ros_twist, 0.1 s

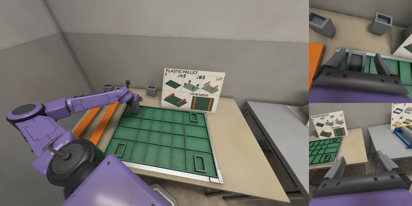R 299 -474 257, 84 37 -39, 43 -90 5, 94. L 479 461 116, 60 28 -75, 42 -91 0, 87. Base. Head 34 46. Camera 115 45 623, 58 39 -72, 56 -83 0

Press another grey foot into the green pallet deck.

right_twist: {linear: {x: 0.000, y: 0.000, z: 0.000}, angular: {x: 0.00, y: 0.00, z: 0.00}}
right_gripper: {position: 0.094}
left_twist: {linear: {x: 0.226, y: -0.004, z: 0.005}, angular: {x: 0.03, y: -0.05, z: -0.17}}
left_gripper: {position: 0.087}
cmd_vel: {linear: {x: 0.000, y: 0.000}, angular: {z: 0.00}}
head: {pan: 0.00, tilt: 0.00}
